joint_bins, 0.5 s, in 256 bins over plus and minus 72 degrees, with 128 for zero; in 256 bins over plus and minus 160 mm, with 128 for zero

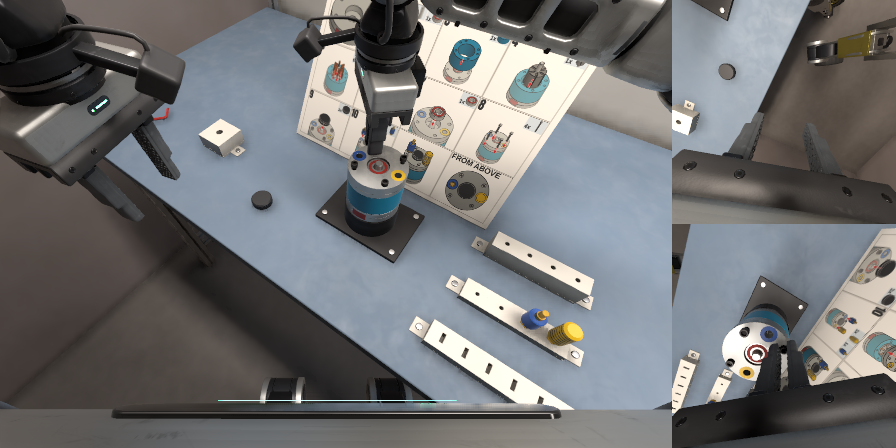R joints 85 23 -81 96 -95 98 -25, 441 -54 143, 2 0 -100, 99 13 2, 9. L joints 106 60 -92 132 -76 93 -38, 313 199 195, 0 0 -100, -93 36 0, 50. Torso joints 382. Base. Head 0 57. Camera 110 0 441, 54 0 -84, 0 -100 0

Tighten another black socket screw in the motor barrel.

128 128 128 128 128 128 132 15 128 128 128 128 128 128 128 116 128 128 128 128 128 128
